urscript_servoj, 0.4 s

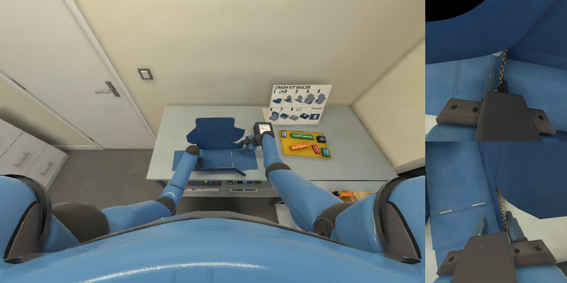R joints 13 29 40 39 -73 -114, 593 -194 38, 15 59 -79, 99 -7 13, 44. L joints -16 8 74 -7 -61 19, 541 109 19, 38 1 -92, 2 -100 0, 6. Torso joints 845. Base. Head 0 58. Camera 94 0 907, 53 0 -85, 0 -100 0
servoj([0.2235, 0.5142, 0.6927, 0.6886, -1.2698, -1.9978]) # right
rq_move(136) # right
servoj([-0.2781, 0.1349, 1.2970, -0.1277, -1.0641, 0.3384]) # left
rq_move(238) # left
set_torso([0.845])
set_base([0.000, 0.000, 0.0000])
set_head([0.0001, 1.0127])

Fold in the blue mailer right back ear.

servoj([0.2220, 0.5389, 0.6468, 0.6898, -1.2585, -2.0048]) # right
rq_move(145) # right
servoj([-0.2757, 0.1538, 1.2416, -0.1272, -1.0363, 0.3382]) # left
rq_move(255) # left
set_base([0.000, 0.000, -0.0001])
